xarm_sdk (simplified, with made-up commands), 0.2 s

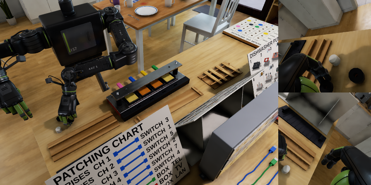R 383 -357 178, 0 0 -100, 99 10 0, 63, tips 15 8 124, 24 86 125, 6 86 125, -10 40 66, -21 39 59. L 394 -220 27, 0 0 -100, -76 65 0, 21, tips 15 -27 124, 24 -62 125, 6 -65 125, -10 -41 57, -21 -40 52. Base. Camera 1068 -205 767, -61 34 -71, 53 85 -5
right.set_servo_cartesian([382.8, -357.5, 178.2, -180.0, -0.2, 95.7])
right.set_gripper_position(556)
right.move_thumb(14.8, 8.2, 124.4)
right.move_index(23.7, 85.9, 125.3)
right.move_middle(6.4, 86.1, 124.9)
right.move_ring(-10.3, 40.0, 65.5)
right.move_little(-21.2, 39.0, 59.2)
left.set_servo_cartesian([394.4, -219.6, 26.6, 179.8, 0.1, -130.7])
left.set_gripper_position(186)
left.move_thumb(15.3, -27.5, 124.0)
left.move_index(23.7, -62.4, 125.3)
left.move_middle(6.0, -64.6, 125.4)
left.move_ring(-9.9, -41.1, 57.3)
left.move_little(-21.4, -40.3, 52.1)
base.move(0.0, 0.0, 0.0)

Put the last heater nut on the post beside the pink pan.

right.set_servo_cartesian([376.0, -341.6, 157.8, -179.9, -0.3, 105.3])
right.set_gripper_position(513)
right.move_thumb(14.8, 10.2, 124.4)
right.move_index(23.7, 83.1, 125.2)
right.move_middle(6.5, 84.1, 124.9)
right.move_ring(-10.3, 40.0, 65.6)
right.move_little(-20.8, 39.0, 59.6)
left.set_servo_cartesian([395.1, -180.6, 52.5, 180.2, 0.1, -124.2])
left.set_gripper_position(55)
left.move_thumb(16.2, -37.6, 121.9)
left.move_index(22.3, -58.4, 124.0)
left.move_middle(5.5, -58.2, 123.3)
left.move_ring(-10.0, -41.4, 56.6)
left.move_little(-21.4, -41.3, 51.1)
base.move(-0.1, 0.1, 0.0)
